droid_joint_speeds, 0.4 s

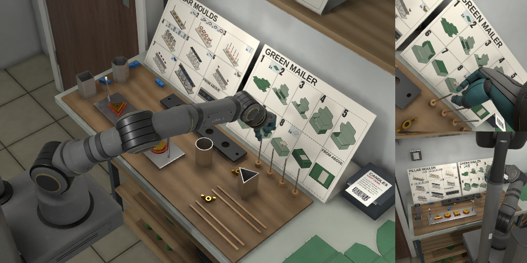R joints 54 50 49 75 -34 34 -6, 615 -185 146, 0 0 -100, 100 0 0, 5, tips 12 27 105, 13 52 105, 5 37 62. Torso joints 578. Base. Camera -308 -939 1349, 47 53 -71, 75 -66 1

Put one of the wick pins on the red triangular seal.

[0.00, -0.01, 0.00, 0.01, 0.00, 0.00, 0.01, 0.94, 0.000, 0.000, 0.000, 0.000, 0.000, 0.000, 0.000, 0.000, 0.000, 0.000, 0.000, 0.000, 0.000]
